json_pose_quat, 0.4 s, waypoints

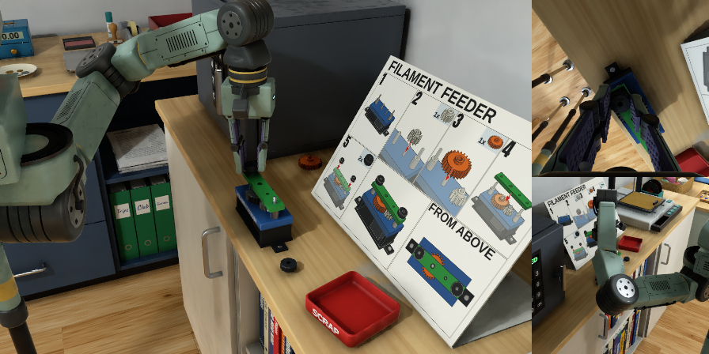R 577 67 965, 1 -3 -100, 89 -45 2, 24. Base. Camera 343 -724 1405, 27 82 -50, 95 -31 0
{"arm": {"position": [0.577, 0.067, 0.965], "rotation": [0.015, 0.852, 0.524, -0.002], "gripper": 0.024}, "base": [0.000, 0.000, 0.000]}

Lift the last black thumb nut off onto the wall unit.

{"arm": {"rotation": [0.011, 0.747, 0.665, -0.002], "gripper": 0.000}}
